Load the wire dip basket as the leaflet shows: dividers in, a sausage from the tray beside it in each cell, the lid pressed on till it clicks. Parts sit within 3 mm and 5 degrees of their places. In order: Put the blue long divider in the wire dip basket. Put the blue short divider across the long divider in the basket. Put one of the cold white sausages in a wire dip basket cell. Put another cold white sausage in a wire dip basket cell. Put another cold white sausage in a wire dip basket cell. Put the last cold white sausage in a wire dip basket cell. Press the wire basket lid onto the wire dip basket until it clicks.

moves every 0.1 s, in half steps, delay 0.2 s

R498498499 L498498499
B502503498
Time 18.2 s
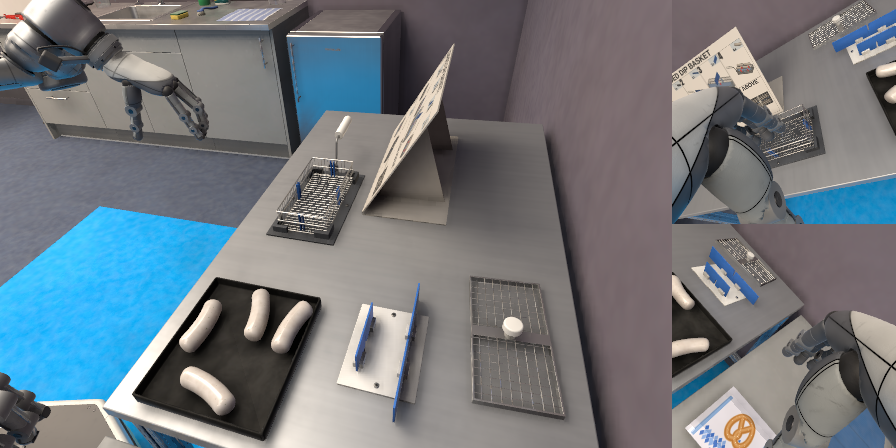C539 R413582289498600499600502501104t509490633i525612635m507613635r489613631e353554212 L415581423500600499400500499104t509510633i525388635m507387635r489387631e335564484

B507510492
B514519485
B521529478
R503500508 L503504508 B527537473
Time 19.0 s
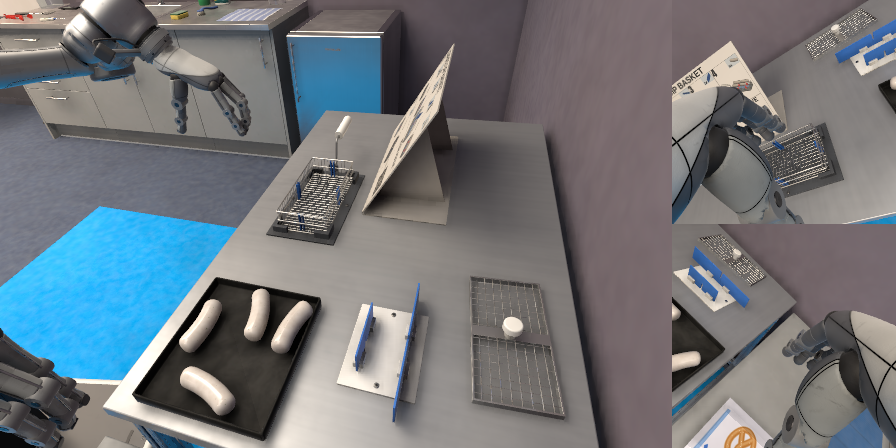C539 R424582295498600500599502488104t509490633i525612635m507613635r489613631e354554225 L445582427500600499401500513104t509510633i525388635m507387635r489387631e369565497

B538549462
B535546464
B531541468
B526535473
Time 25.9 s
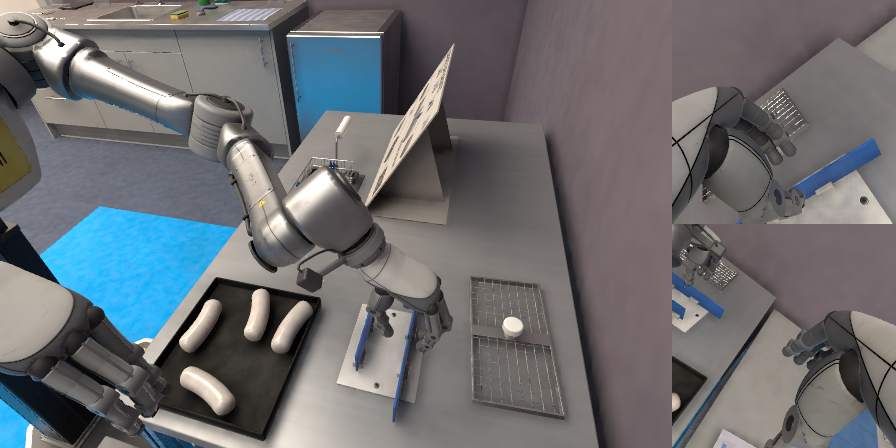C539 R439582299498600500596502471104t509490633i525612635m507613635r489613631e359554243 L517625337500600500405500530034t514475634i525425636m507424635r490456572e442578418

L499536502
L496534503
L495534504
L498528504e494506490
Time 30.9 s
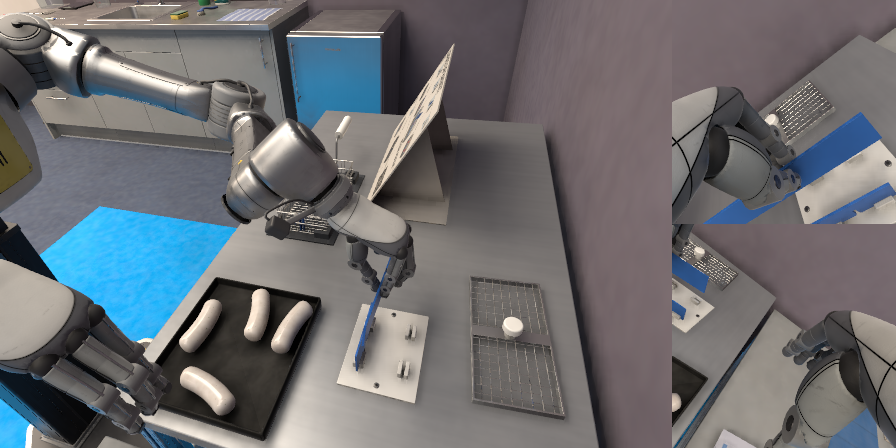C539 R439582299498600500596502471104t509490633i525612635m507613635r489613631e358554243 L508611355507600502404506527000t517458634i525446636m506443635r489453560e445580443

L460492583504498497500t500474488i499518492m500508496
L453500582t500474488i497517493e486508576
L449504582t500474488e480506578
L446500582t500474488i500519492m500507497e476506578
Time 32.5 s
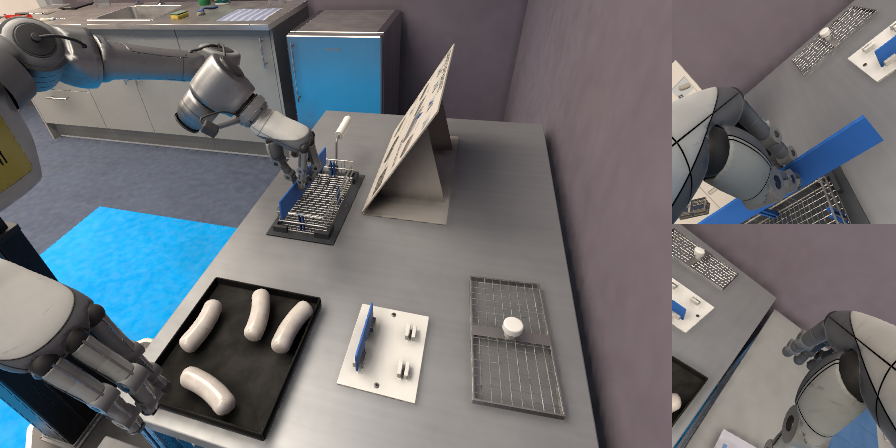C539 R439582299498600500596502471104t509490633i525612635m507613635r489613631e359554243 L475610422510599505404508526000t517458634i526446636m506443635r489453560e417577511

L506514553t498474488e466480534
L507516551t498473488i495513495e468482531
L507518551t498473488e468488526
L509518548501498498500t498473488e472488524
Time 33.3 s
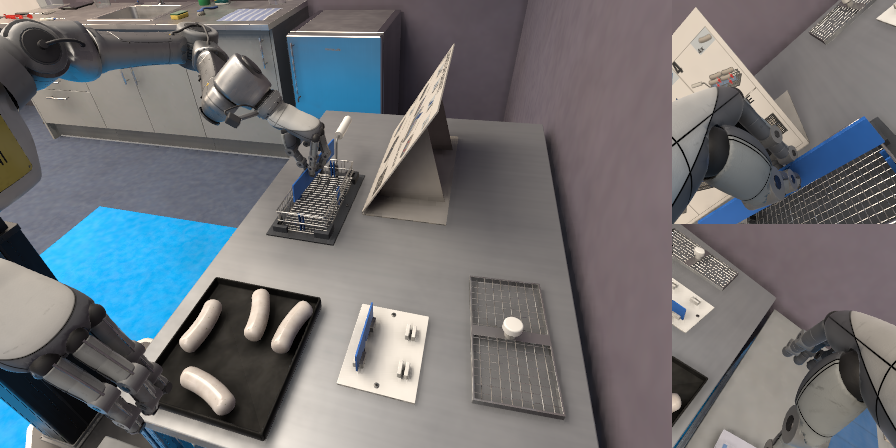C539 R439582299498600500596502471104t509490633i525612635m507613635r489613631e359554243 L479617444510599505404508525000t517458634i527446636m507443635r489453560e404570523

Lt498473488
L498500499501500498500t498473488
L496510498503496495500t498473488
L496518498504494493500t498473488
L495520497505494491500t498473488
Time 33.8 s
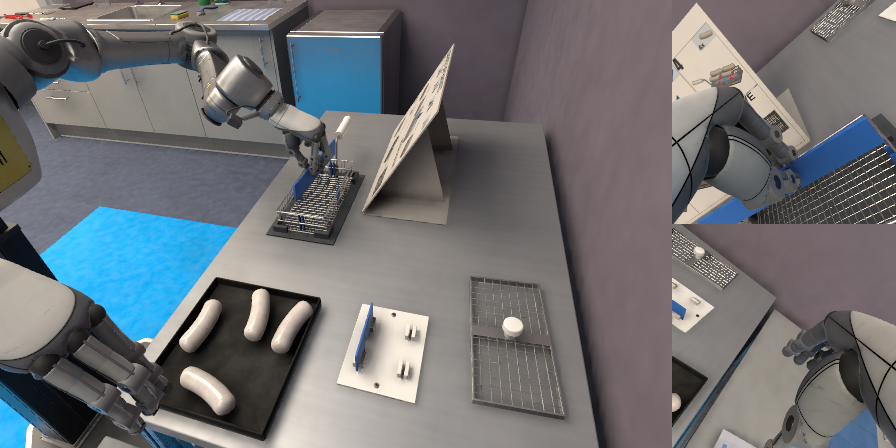C539 R439582299498600500596502471104t509490633i525612635m507613635r489613631e359554243 L479618444511599506404509525000t517458634i527446636m507443635r489453560e404572523

L492518498504494493500t498473488
L495508497502496496500t498473488
Lt498473488
L498498499t498473488i495514494
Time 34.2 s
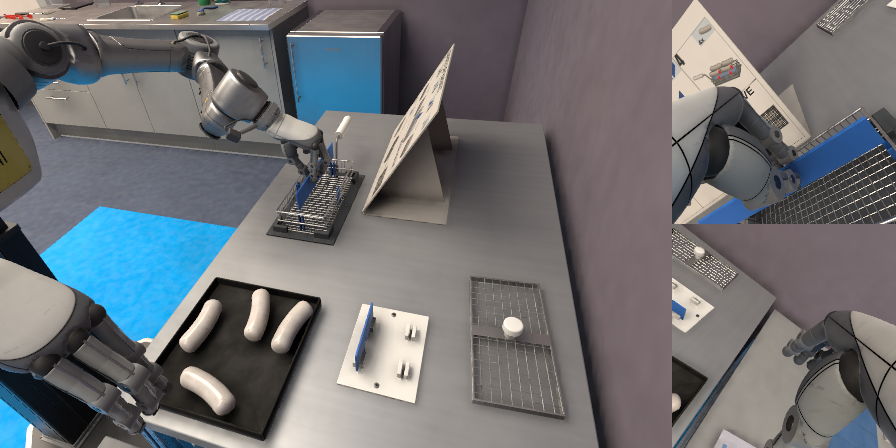C539 R439582299498600500596502471104t509490633i525612635m507613635r489613631e359554243 L478622443516598509403514521000t517458634i527446636m507443635r489453560e403577522

Lt498473488m499509496
Lt498473488
Lt498473488i493511495
Lt498473488m500511495
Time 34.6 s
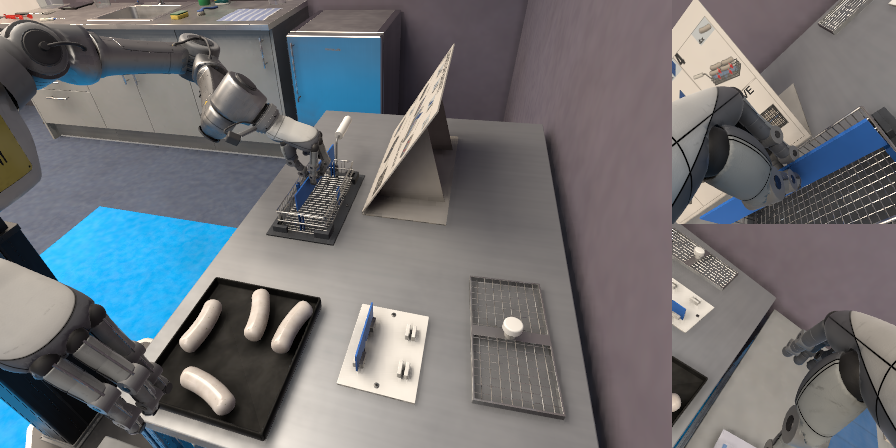C539 R439582299498600500596502471104t509490633i525612635m507613635r489613631e359554243 L479622443516598509403514520000t517458634i529447635m506442635r489453560e403577522

L496496498t498473488i493512495
Lt498474488i493514494m500510495
Lt498474488
Lt498474488
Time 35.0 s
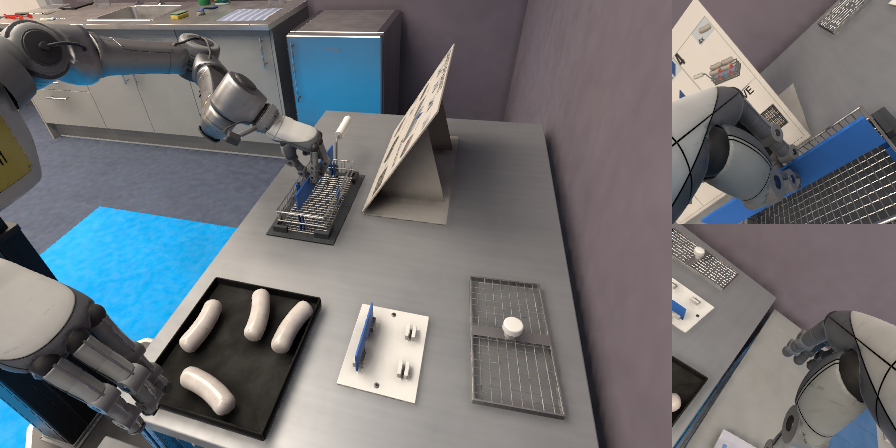C539 R439582299498600500596502471104t509490633i525612635m507613635r489613631e359554243 L478622443516598509403514520000t517458634i528446636m507443635r489453560e404577521

Lt498474489i497517493m499508496
L500502500499500497500t498474489
L500506500498500495500t498474488i499518492
L499508502t498474488i502519492m499509494
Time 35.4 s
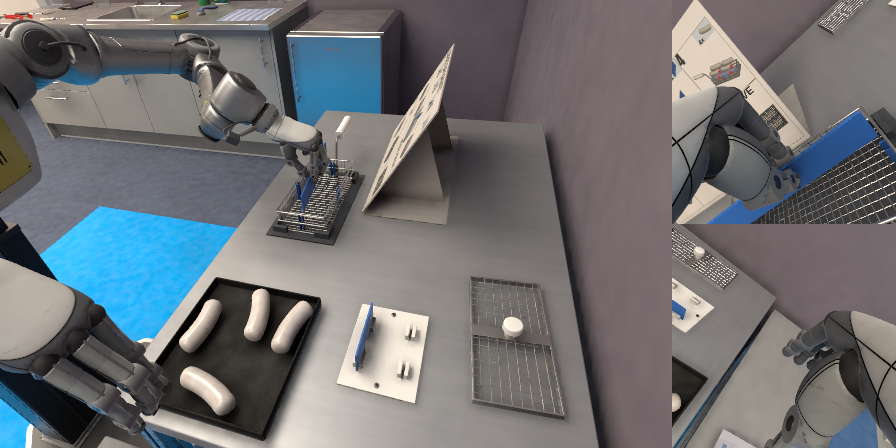C539 R439582299498600500596502471104t509490633i525612635m507613635r489613631e359554243 L479622443517598509403515520000t517458634i518445636m507446634r489453560e403577521

L499508502t497473488i501518492
L500508500501500498500t497474488i497515493m498512492
L498508499t497473488i496512495
L498508499t497473488
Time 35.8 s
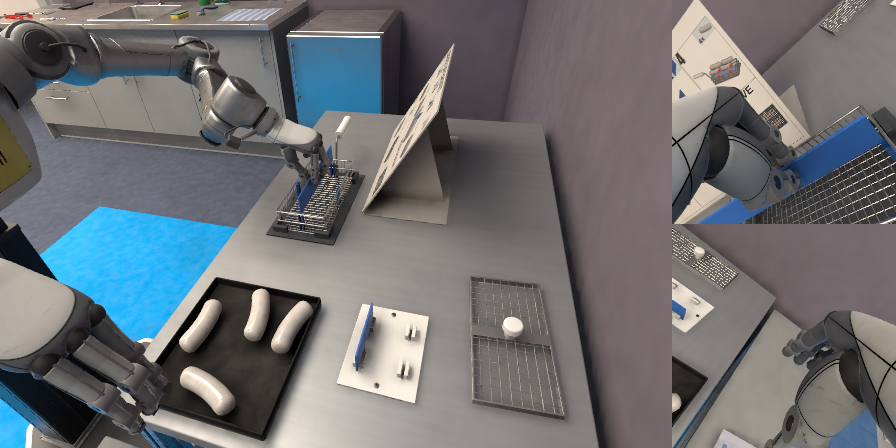C539 R439582299498600500596502471104t509490633i525612635m507613635r489613631e359554243 L479624443518598509403516520000t517458634i526447635m508443635r489453560e402579521

L497508501t497474488i497513494
L497506501t497474488
Lt497474488i495512495
Lt497474488i495512495
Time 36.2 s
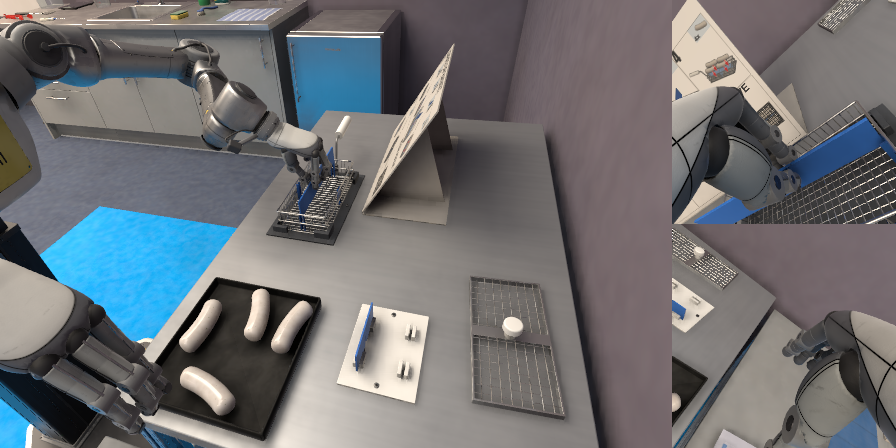C539 R439582299498600500596502471104t509490633i525612635m507613635r489613631e359554243 L479626443519598509404517521000t517458634i527446636m506443634r489453560e402581521

Lt497474488
Lt497474489m499513493
L498496499t497474489
L497494501t497474489
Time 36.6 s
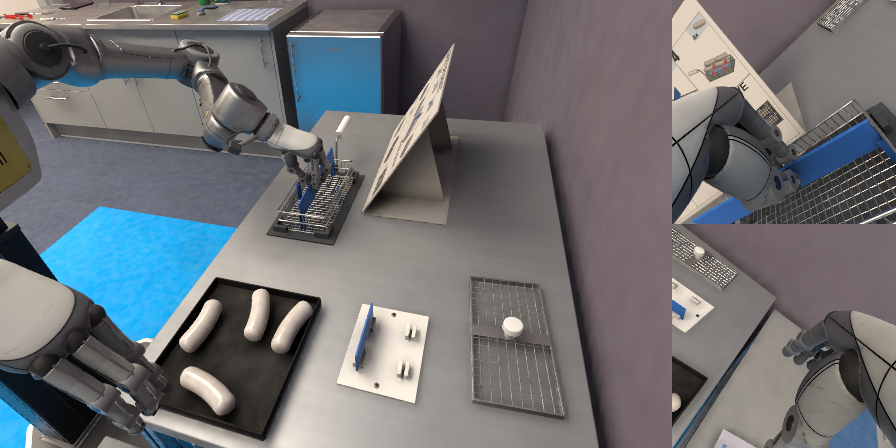C539 R439582299498600500596502471104t509490633i525612635m507613635r489613631e359554243 L479626443519598509404517521000t517458634i527446636m505443634r489453560e402581521

L497494501500498500500t497473488
L496496503500496500500t496473488m504513492
L497498501498496499500t496473488
L497500501t496473488m504514492
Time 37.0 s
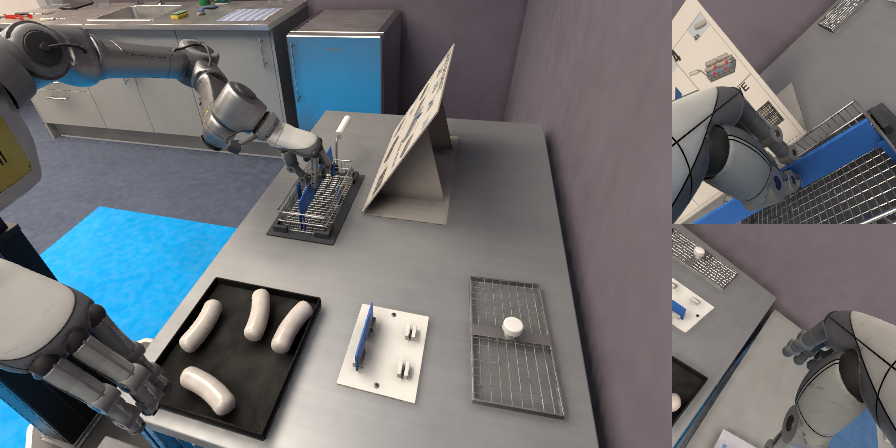C539 R439582299498600500596502471104t509490633i525612635m507613635r489613631e359554243 L479626443519598509403517520000t517459634i527447635m502444634r489453560e402581521

Lt496473488
Lt496473488
Lt495473488m500513492
L498500499501500503500t495473488
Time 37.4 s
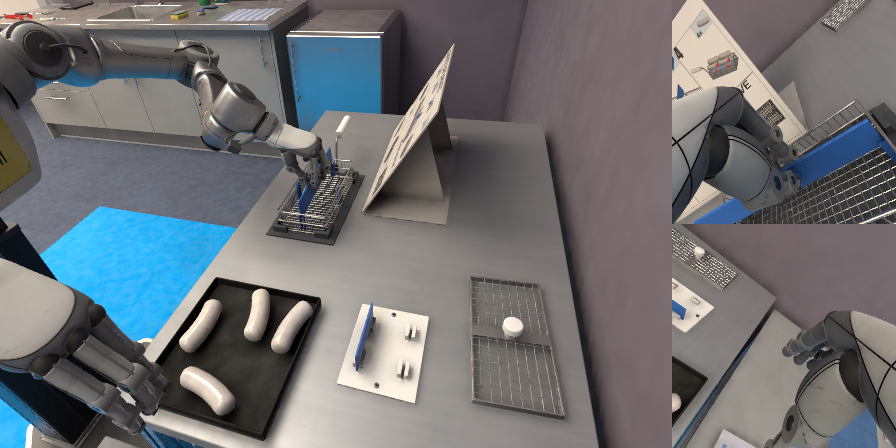C539 R439582299498600500596502471104t509490633i525612635m507613635r489613631e359554243 L479626443519598509403517518000t517459634i527447635m506444634r489453560e402581521

L500502500500500504500t495473488i494512495m499512493
L500504500499500506500t495473488
L500504500499500506500t496473488i495513494
L500506500499500506500t495473488
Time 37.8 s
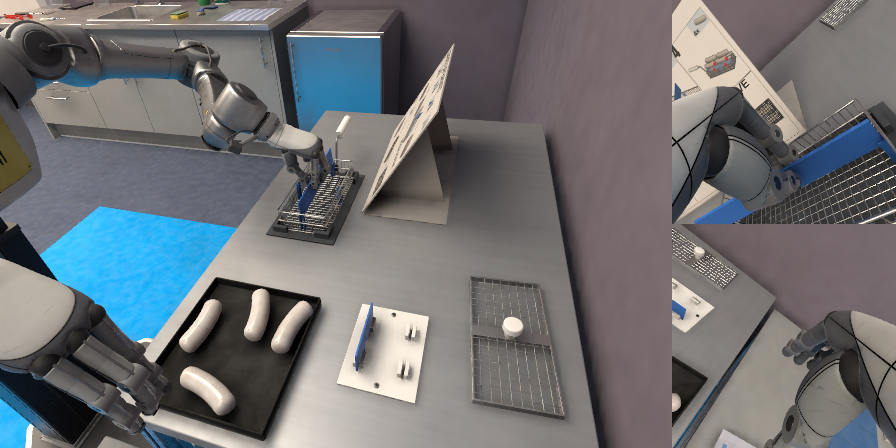C539 R439582299498600500596502471104t509490633i525612635m507613635r489613631e359554243 L479627443516598508403514519000t517459634i524446636m508444634r489453560e402581521

L499508502t495473488
L497510501499500502500t495473488
L497512501t495473488i496513495
L497512501t495473488
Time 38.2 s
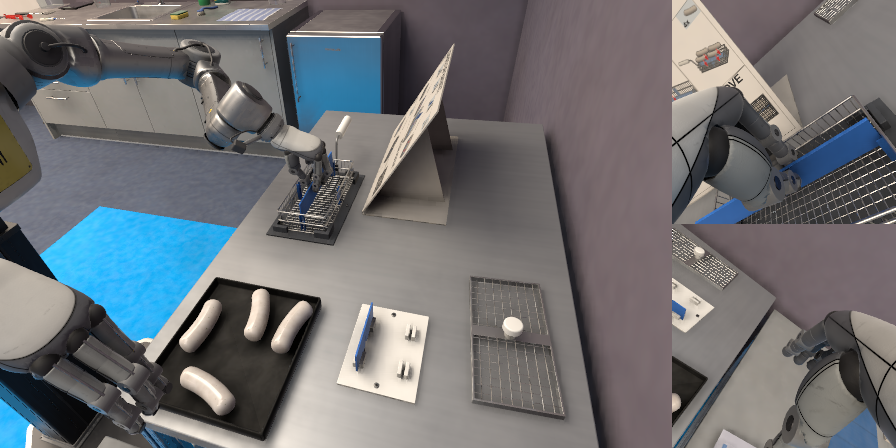C539 R439582299498600500596502471104t509490633i525612635m507613635r489613631e359554243 L479629443512599508402511519000t517459634i526446635m508444634r489453560e403581520

L497510501t495474489
L497510501t495474488
L497512501t495473488
L498514504t495473489
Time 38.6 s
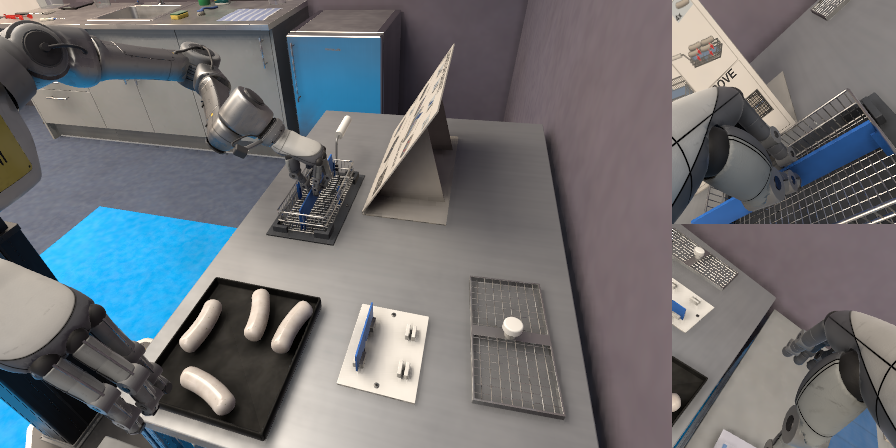C539 R439582299498600500596502471104t509490633i525612635m507613635r489613631e359554243 L479632443512599508402511519000t517459634i524446636m508444634r489453560e402583520

L498514504t495474489
L498510504t495474489m498513493
L499506502t495473488
Lt495473488i498512495
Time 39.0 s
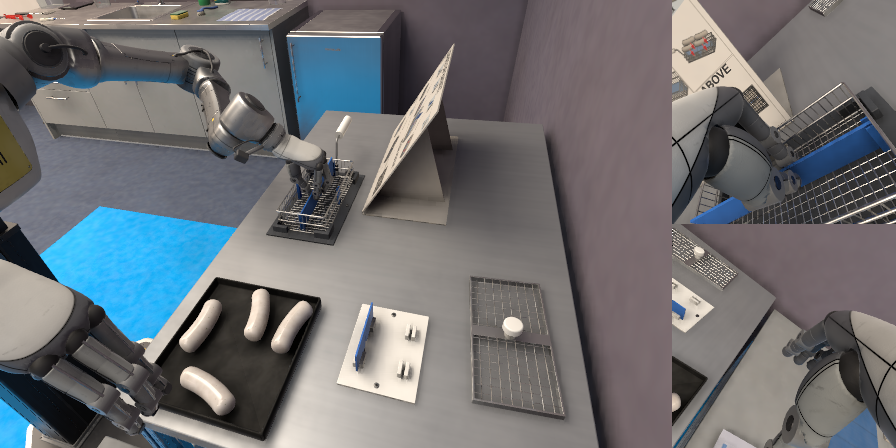C539 R439582299498600500596502471104t509490633i525612635m507613635r489613631e359554243 L479635444512599508402511519000t517459634i524446636m508444634r489453560e401584520

Lt495473488m496512493
Lt495473488
Lt495473488i496511495m497513492
L496500498t495473488i496510496m501514491
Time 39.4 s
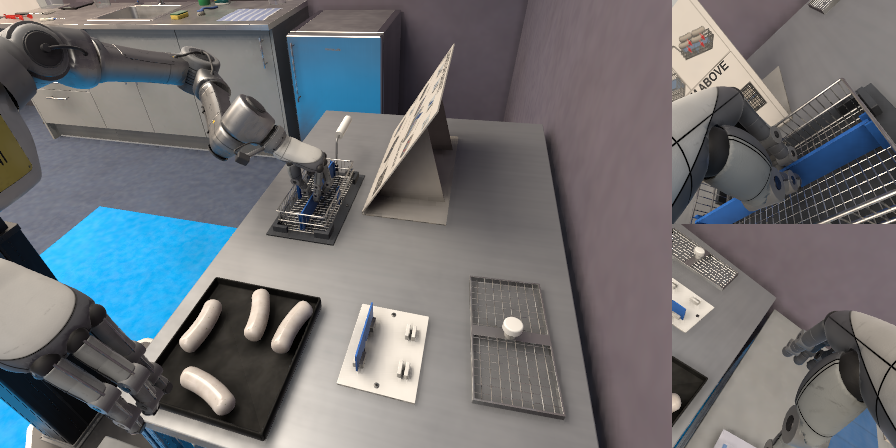C539 R439582299498600500596502471104t509490633i525612635m507613635r489613631e359554243 L479635444512599508402511519000t517459634i527447635m506444634r489453560e401585520

L496502498t495473488
Lt495474489m499514492
L497502501t495473488m502515491
Lt494473488
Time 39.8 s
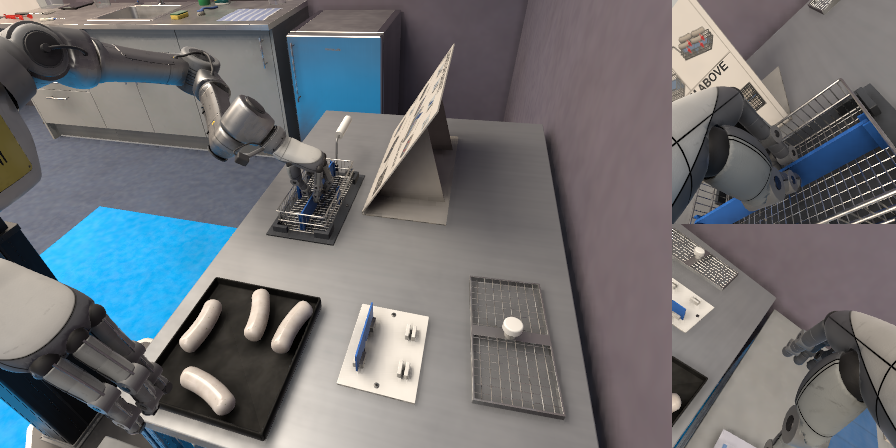C539 R439582299498600500596502471104t509490633i525612635m507613635r489613631e359554243 L479635443513599508402511519000t517459634i526447635m503444634r489453560e401585520

Lt494473488i496511495m501514491
Lt494474488
Lt496478491i497510496m500512493
Lt497490497i499504499m502506497
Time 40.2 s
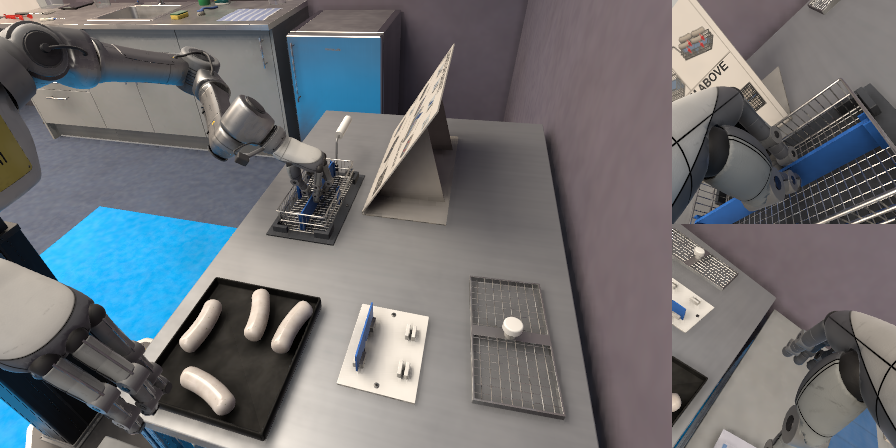C539 R439582299498600500596502471104t509490633i525612635m507613635r489613631e359554243 L479635443513599508402511519000t517459634i526447635m504444633r489453560e401585520

Lt500500501i500499500m501500500
Lt500501500m498499500
Li500499500m499499500
Lt500500499i500499500m500499500
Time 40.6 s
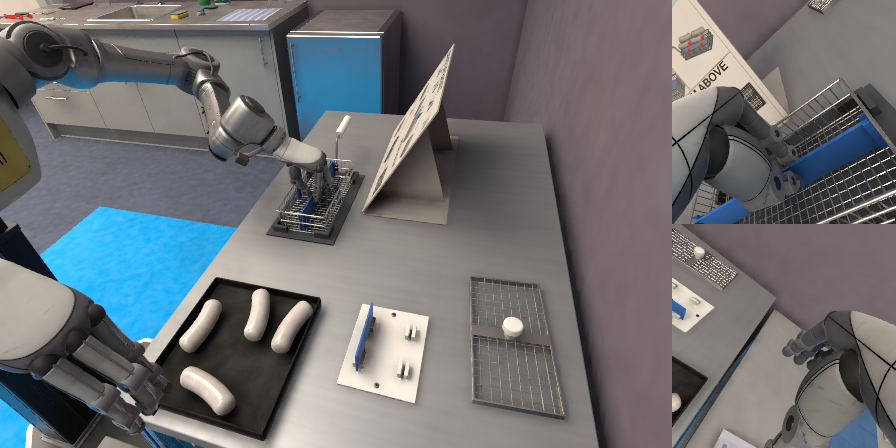C539 R439582299498600500596502471104t509490633i525612635m507613635r489613631e359554243 L479635443512599508402511519000t517460635i526445636m507443634r489453560e401585520

Lt500502499i500498500m500498500
Lt499506499i500492500m500493500r500501502
Lt498509500i500484501m500489501r500502506
Lt498510501i500485500m500488501r500503507
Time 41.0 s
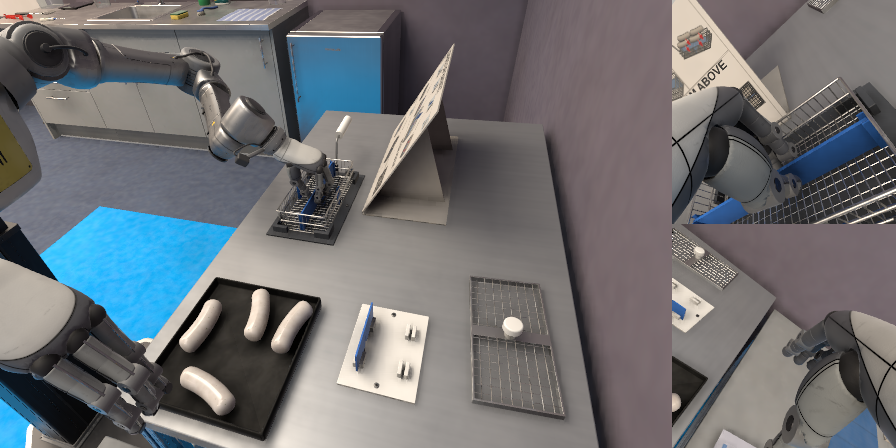C539 R439582299498600500596502471104t509490633i525612635m507613635r489613631e359554243 L479636444512599508402511519003t517462634i526444636m506441634r489453560e401585520

Lt499506501i499491500m500493501r500502507
Lt500502500i499497499r500501505
Lt500499500
Lr500500502
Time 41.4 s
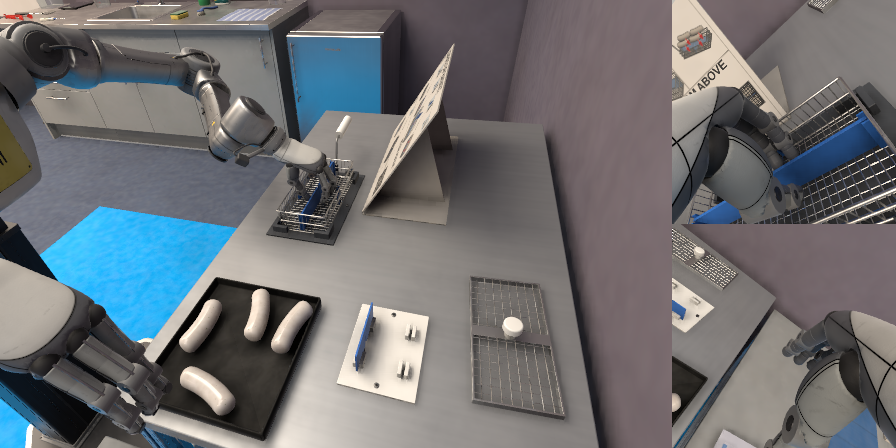C539 R439582299498600500596502471104t509490633i525612635m507613635r489613631e359554243 L479636444512599508402511519027t515472634i526428636m506429635r489456568e401585520

hold
hold
L498484499e509486500
L498468499
L499460497
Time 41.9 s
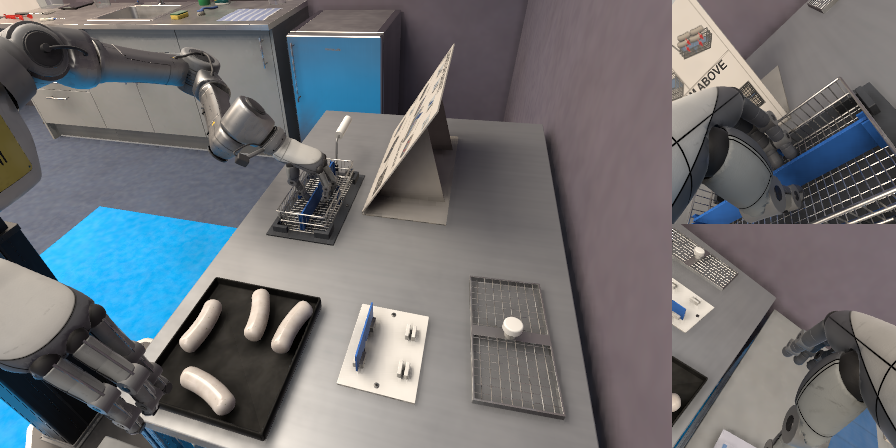C539 R439582299498600500596502471104t509490633i525612635m507613635r489613631e359554243 L479635443512599508402511519026t515471634i525428635m506429635r489456571e402584520

L497456496
L497450496497502501500
L497444494492504503500
L498436486492504503500
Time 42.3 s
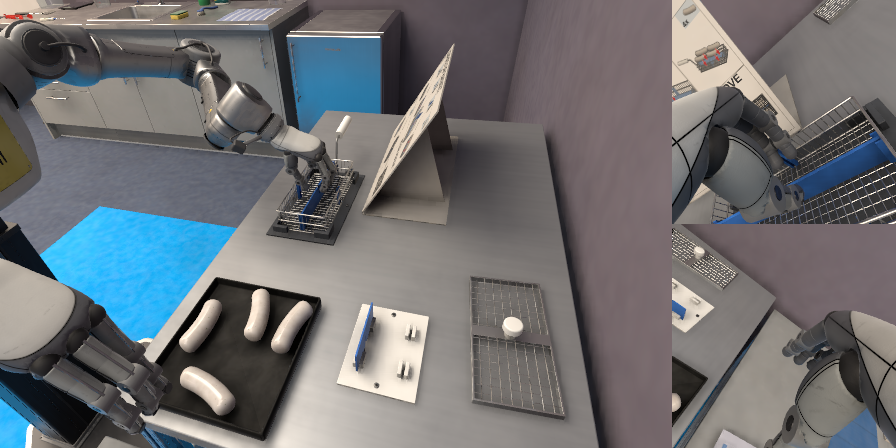C539 R439582299498600500596502471104t509490633i525612635m507613635r489613631e359554243 L479624443512599506402511519026t515471634i525428635m506429635r489456571e403578521

L497436480492504503500
L498460486495504502500
L498486495
hold
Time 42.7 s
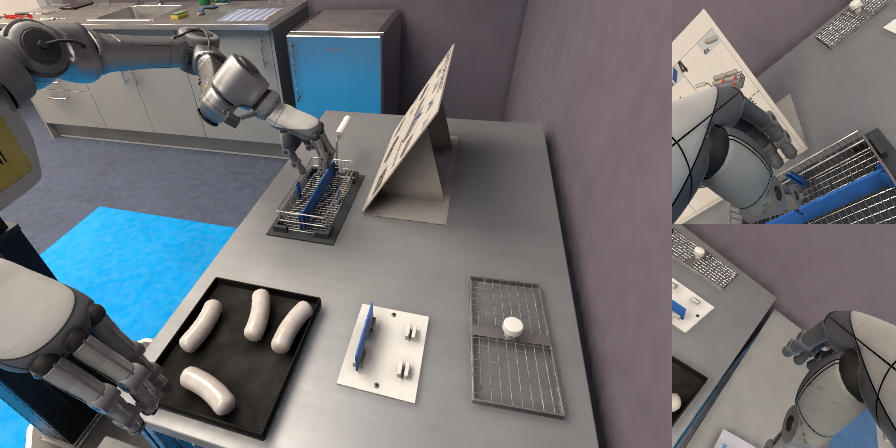C539 R439582299498600500596502471104t509490633i525612635m507613635r489613631e359554243 L479614439511599501403510521026t515471634i525428635m506429635r489456571e405572522

hold
L506500454
L512502407e572552427
L515498388499502502500
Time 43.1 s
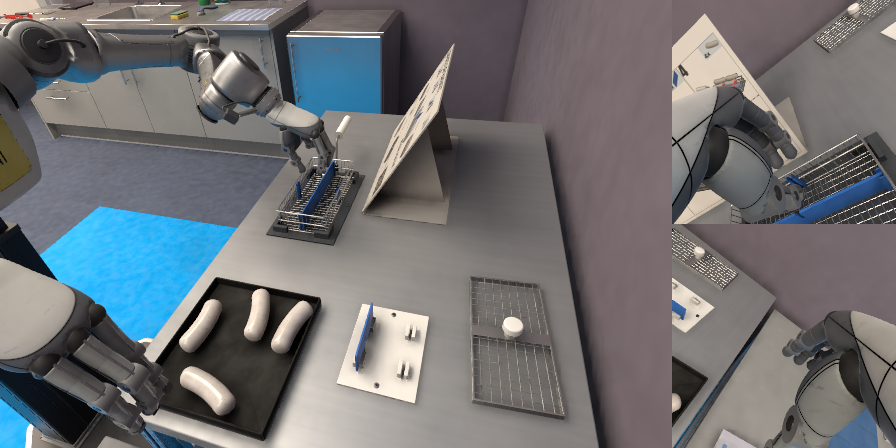C539 R439581299498600500596501471104t509490633i525612635m507613635r489613631e359554243 L480614433511599500403510522026t515471634i525428635m506429635r489456571e408575519

L513494392
L512494398
L514494404
L515498409498502499500
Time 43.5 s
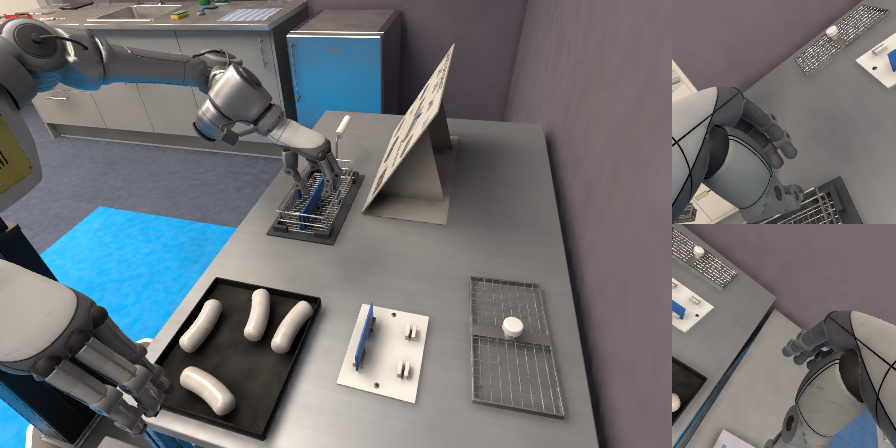C539 R439582299498600500596502471104t509490633i525612635m507613635r489613631e359554243 L483614412509600500403509522026t515471634i525428635m506429635r489456571e424584499

L515500413
L515500418e536508422
L515498422
L515498427497502501500
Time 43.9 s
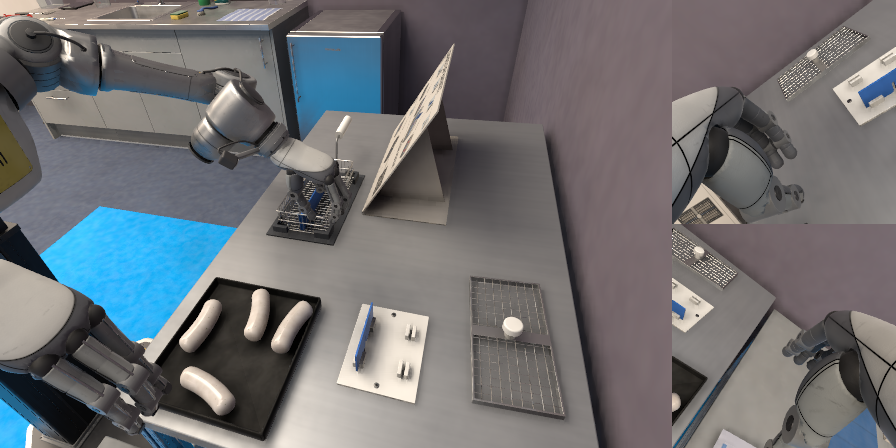C539 R439582299498600500596502471104t509490633i525612635m507613635r489613631e359554243 L488614390509600500403509523026t515471634i525428635m506429635r489456571e433588481

L514498429
L516500430
L515500431
L513496435498502499500
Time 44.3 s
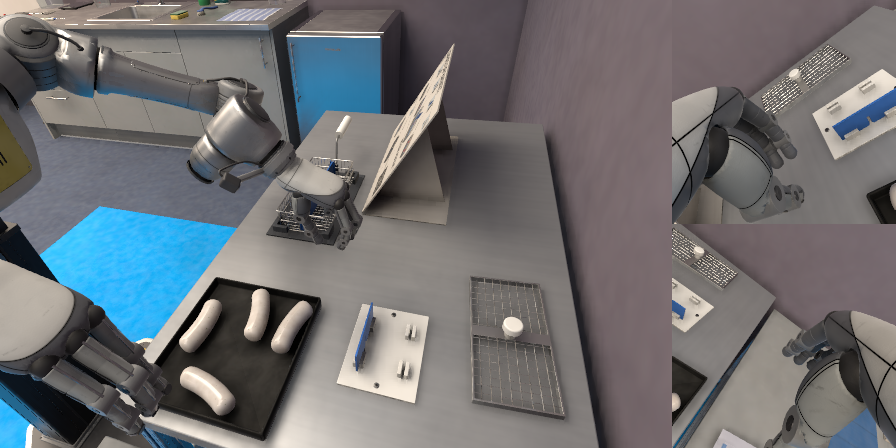C539 R439582299498600500596502471104t509490633i525612635m507613635r489613631e359554243 L491614376508600499403508524026t515471634i525428635m506429635r489456571e438588465

L511494440e514490442
L512496446e511488447
L515496449
L514500451498502499500
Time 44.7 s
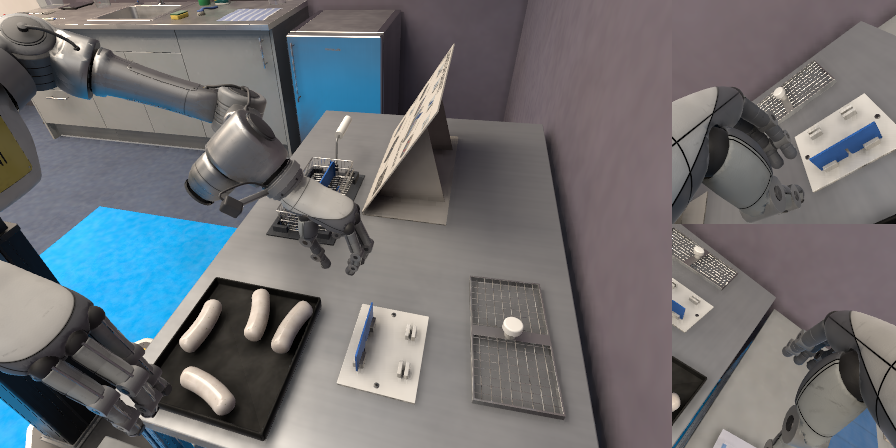C539 R439582299498600500596502471104t509490633i525612635m507613635r489613631e359554243 L494614362508600499403508524026t515471634i525428635m506429635r489456571e442587452

L515506454
L517514455
L517522455
L515532458
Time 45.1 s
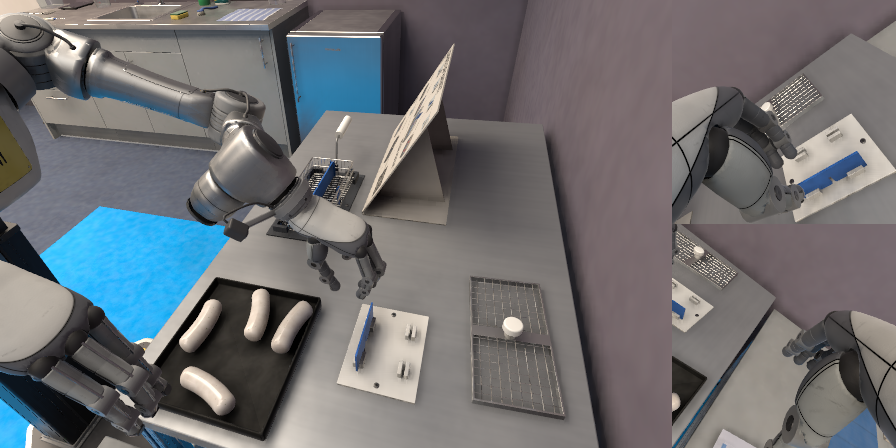C539 R439582299498600500596502471104t509490633i525612635m507613635r489613631e359554243 L499616349508600498404508525026t515471634i525428635m506429635r489456571e442586440

L510536467
L506536480
L500534491496500498500
L499532497
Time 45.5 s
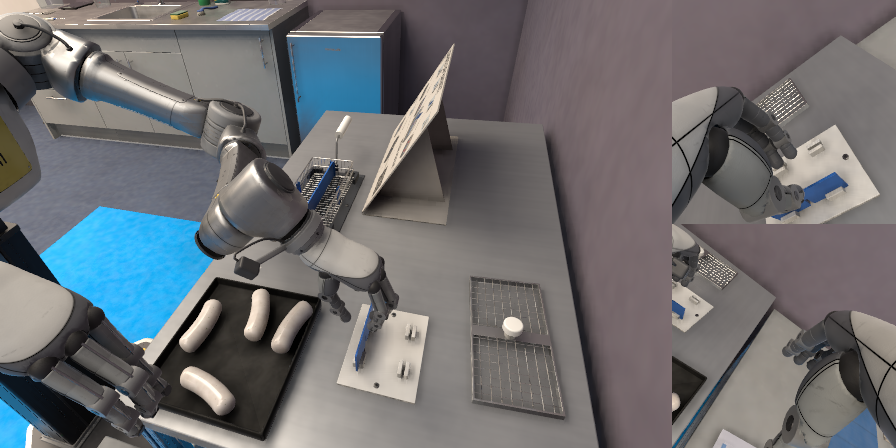C539 R439582299498600500596502471104t509490633i525612635m507613635r489613631e359554243 L501624342508600498404508525026t515471634i525428635m506429635r489456571e441588432

L500528500e497508494
L501526503
L499524502
L497526501
